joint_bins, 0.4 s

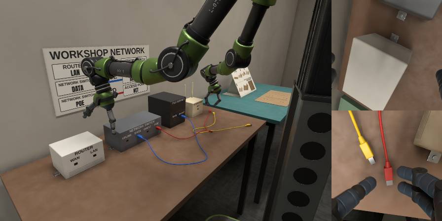R joints 48 18 58 -27 -98 -52, 354 -576 64, 10 2 -100, 99 10 10, 27, tips 0 -22 145, 12 21 147, -12 21 147. L joints 0 27 64 0 -111 0, 640 221 176, 34 0 -94, -94 0 -34, 126, tips 0 75 145, 12 -74 147, -12 -74 147. Torso joints 816. Base. Camera 52 784 514, 41 -84 -35, -90 -44 0

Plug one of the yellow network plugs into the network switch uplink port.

128 132 119 128 132 130 54 128 128 128 128 128 128 128 128 128 128 128 128 128 128 128 255 128 128 128 128 128 128 128 128 128 128 128 128 128
